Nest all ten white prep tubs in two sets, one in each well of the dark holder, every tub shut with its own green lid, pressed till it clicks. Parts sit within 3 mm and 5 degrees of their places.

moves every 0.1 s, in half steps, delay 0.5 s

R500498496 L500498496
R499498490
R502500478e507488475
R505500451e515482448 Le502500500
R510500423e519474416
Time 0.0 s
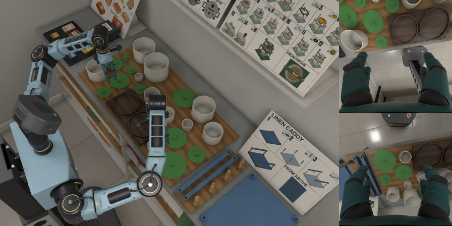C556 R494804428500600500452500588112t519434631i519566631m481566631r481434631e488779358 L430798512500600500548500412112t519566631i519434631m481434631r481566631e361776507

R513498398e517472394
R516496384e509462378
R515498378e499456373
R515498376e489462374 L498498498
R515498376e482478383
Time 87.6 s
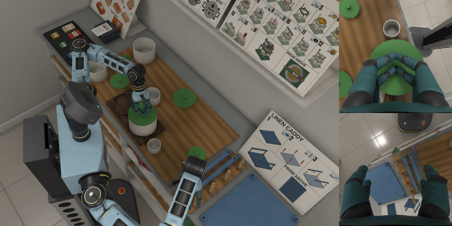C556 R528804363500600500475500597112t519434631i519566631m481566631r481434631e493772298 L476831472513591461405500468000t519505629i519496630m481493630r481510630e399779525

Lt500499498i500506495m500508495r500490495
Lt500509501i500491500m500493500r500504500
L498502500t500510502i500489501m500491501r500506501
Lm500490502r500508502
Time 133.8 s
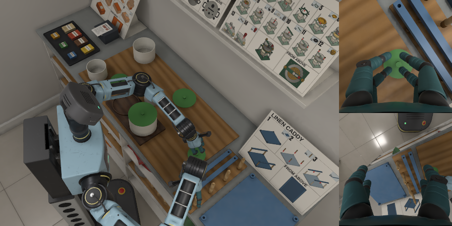C556 R528804362500600500475500597112t519434631i519566631m481566631r481434631e493772298 L548855435539592503507500400015t519515631i519484631m481485631r481515631e472797489

hold
hold
L496500504
L497500506
hold
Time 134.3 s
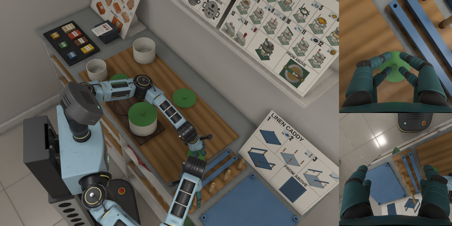C556 R528804362500600500475500597112t519434631i519566631m481566631r481434631e493772298 L549856433540591503506500400015t519515631i519484631m481485631r481515631e473798486

hold
hold
L496508500
L496516500
L496522500
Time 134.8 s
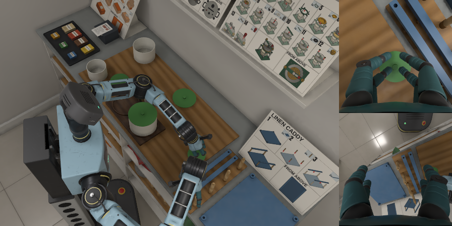C556 R528804362500600500475500597112t519434631i519566631m481566631r481434631e493772298 L549857434540591502506500400015t519515631i519484631m481485631r481515631e473798487

L498522502
L498518502500500498500
L498512502
hold
hold
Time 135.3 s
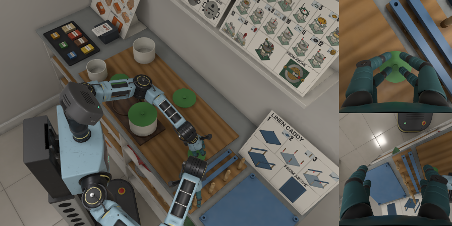C556 R528804362500600500475500597112t519434631i519566631m481566631r481434631e493772298 L549858434540592503506500400015t519515631i519484631m481485631r481515631e473799487

hold
Lt500495500i500505500m500504500r500496500
hold
Lt500495500m500504500r500496500
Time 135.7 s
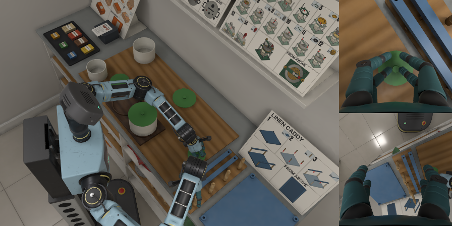C556 R528804362500600500475500597112t519434631i519566631m481566631r481434631e493772298 L549861434541591503506500400015t519515631i519484631m481485631r481515631e473800486

Lt500495500i500505500m500504500r500495500
Lt500495500i500505500m500505500
L496500500t500495500i500505500m500499500r500501500
Lt500496500i500505500m500499500r500501500
Lt500496498i500506497m500507497r500493497
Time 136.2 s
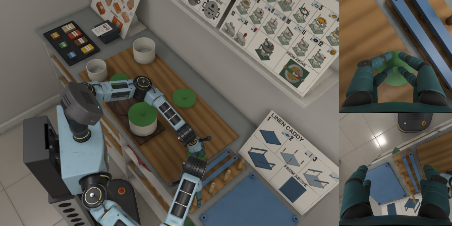C556 R528804362500600500475500597112t519434631i519566631m481566631r481434631e493772298 L549862434541591503506500400009t519512631i519487631m481487631r481513631e473800486

Lt500488494i500518491m500520491r500479491
Lt500490495i500516492m500518493r500482493
Lt500490495i500516492m500517493r500484493
Lt500489494i500517491m500518491r500483491
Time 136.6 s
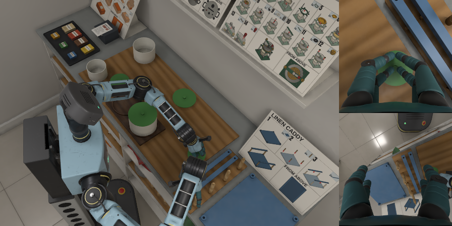C556 R528804362500600500475500597112t519434631i519566631m481566631r481434631e493772298 L549861434541591503506500400000t519506631i519492631m481489631r481511631e473800486

Li500518490m500519490r500481490
Lt500488493i500519489m500520489r500480489
L498494502t500487493i500520488m500521488r500479488
L495480507i500521488m500523488r500478488
L484464522t500486493i500522487m500524487r500477487
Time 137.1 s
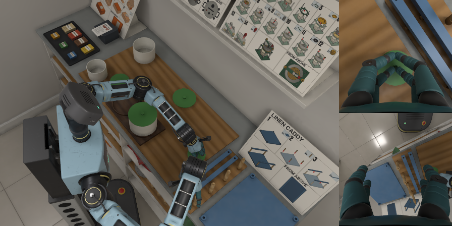C556 R528804362500600500475500597112t519434631i519566631m481566631r481434631e493772298 L549861434541591503506500400000t519504630i519494631m481491631r481508631e473800486

L468454544t500485492i500523486m500525486r500476486
L451456568t500484491i500524485m500526484r500475485
L439460587i500525484m500527484r500474484
L432468598t500483490i500526483m500528482r500472483
L430472602t500482490i500527482m500529482r500471482
L428474602t500482489i500528481m500530480r500471481
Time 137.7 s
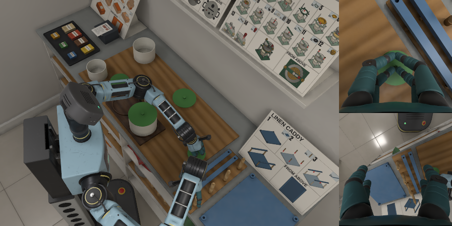C556 R528804362500600500475500597112t519434631i519566631m481566631r481434631e493772298 L548859435541591503506500400000t519504630i519494631m481492631r481508631e472799488

L428476602t500481488i500529480m500531479r500470480
L426478602t500480488i500530479m500532478r500469479e405472568
L428480602t500480488i500531478m500533478r500468478
L428480602t500479487i500532477m500534476r500467477
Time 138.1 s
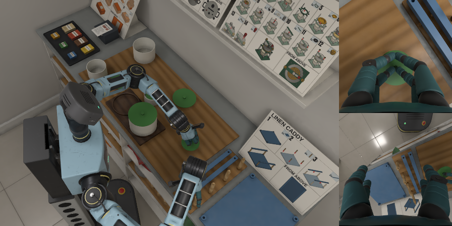C556 R528804362500600500475500597112t519434631i519566631m481566631r481434631e493772298 L539852448542591502506500400000t519504630i519494630m481492631r481508631e463796502

L428482602t500479486i500533476m500535475r500466476
L426484602t500478486i500533475m500535474r500465475
L426484604t500477485i500534474m500536473r500464473
L426486604i500535473m500537472r500463473
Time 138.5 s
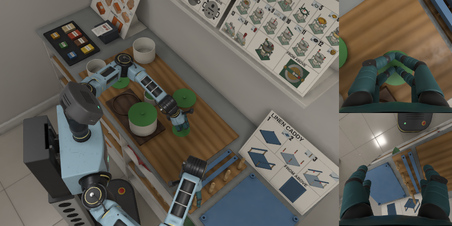C556 R528804362500600500475500597112t519434631i519566631m481566631r481434631e493772298 L527847466542591502506500400000t519504630i519494630m481492631r481508631e448792516

L426488602t500476484i500536471m500538470r500463471
L426490602
L426492602
L430498600
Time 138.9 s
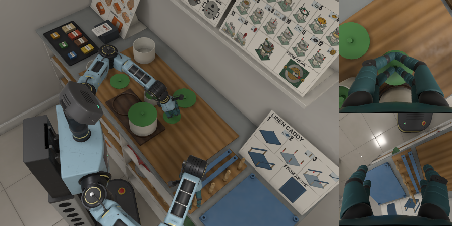C556 R528804362500600500475500597112t519434631i519566631m481566631r481434631e493772298 L515844484542591502506500400000t519504630i519494630m481492631r481508631e428788525

L435504591
L447512574
L465518548
L481518526
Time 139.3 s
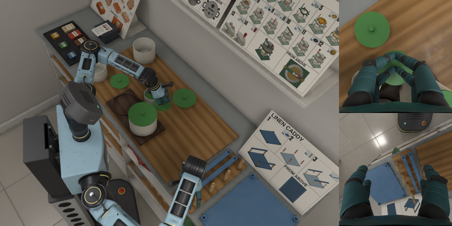C556 R528804362500600500475500597112t519434631i519566631m481566631r481434631e493772298 L502842502541591502506500400000t519504630i519494630m481492631r481508631e408783527

L491512509
hold
hold
hold
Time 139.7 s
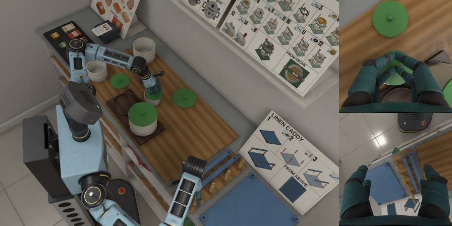C556 R528804362500600500475500597112t519434631i519566631m481566631r481434631e493772298 L491843518541591502506500400000t519504630i519494630m481492631r481508631e393779524

hold
hold
L500498498
L500498496
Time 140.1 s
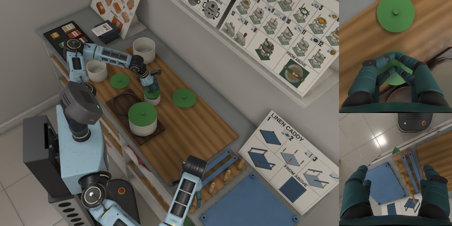C556 R528804363500600500475500597112t519434631i519566631m481566631r481434631e493772298 L489845521541591502506500400000t519504630i519494630m481492631r481508631e391779523

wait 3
L498502498
L498504496
L498510496
L498514498
L500516498
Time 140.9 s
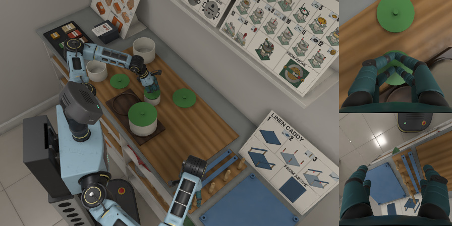C556 R528804362500600500475500597112t519434631i519566631m481566631r481434631e493772298 L489845521541591502506500400000t519504630i519494630m481492631r481508631e391779523

L500514500
L500512498m500538471
L500516500
hold
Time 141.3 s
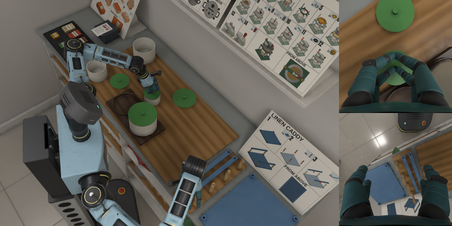C556 R528804362500600500475500597112t519434631i519566631m481566631r481434631e493772298 L489847521541591502506500400000t519504630i519494630m481492631r481508631e392779523

hold
hold
L500506500
L500498500
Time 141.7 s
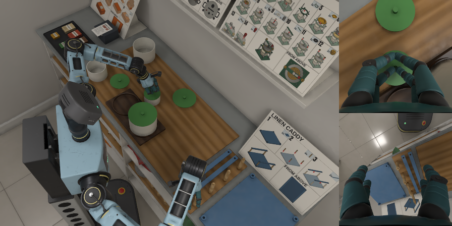C556 R528804362500600500475500597112t519434631i519566631m481566631r481434631e493772298 L489848521541591503506500400000t519504630i519494630m481492631r481508631e392779524

L498486500
L494472503
L477450508e467494489
L454436519e448490479
L429434534e426490468
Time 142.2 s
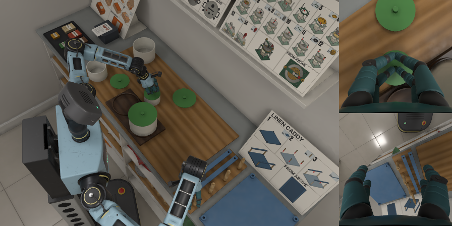C556 R528804362500600500475500597112t519434631i519566631m481566631r481434631e493772298 L489848521540591503506500400000t519504630i519494630m481492631r481508631e393779524

L408444546
L397454553
L389462556
L387464558
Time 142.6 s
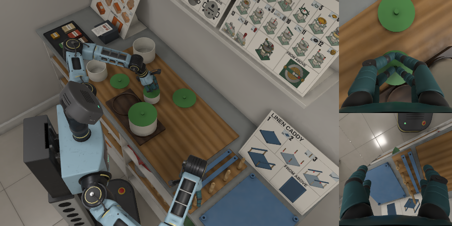C556 R528804363500600500475500597112t519434631i519566631m481566631r481434631e493772298 L487843522541591503506500400000t519504630i519494630m481492631r481508631e390778523

L385466558e431502439
L385468558
L385472558
L385474558
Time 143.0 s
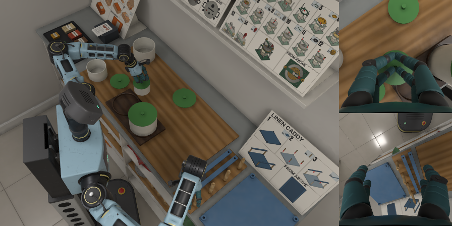C556 R528804363500600500475500597112t519434631i519566631m481566631r481434631e493772298 L472834530541591503506500400000t519504630i519494630m481492631r481508631e376776516

L386476560
L385482558
L383488558e481510472
L381496559e486510477
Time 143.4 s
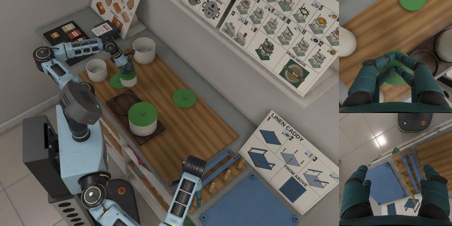C556 R528804363500600500475500597112t519434631i519566631m481566631r481434631e493772298 L452828540542591503506500400000t519504630i519494630m481492631r481508631e363776505

Re498496500 L383502558e489512487
L393508553e495508492
L406510546e498506496
L429510534e500508502
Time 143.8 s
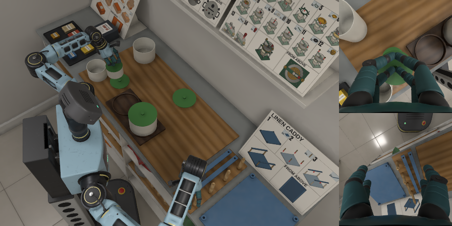C556 R528804363500600500475500597112t519434631i519566631m481566631r481434631e493772298 L433825551542591502506500400000t519504630i519494630m481492631r481508631e356776496

L452506523
L475502511
hold
hold
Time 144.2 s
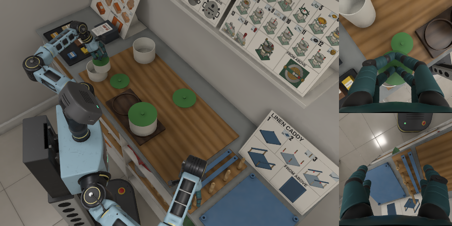C556 R528804363500600500475500597112t519434631i519566631m481566631r481434631e493772298 L414825561542591502506499400000t519504630i519494630m481492631r481508631e354778493

hold
L498510498
L496524498
L496548498
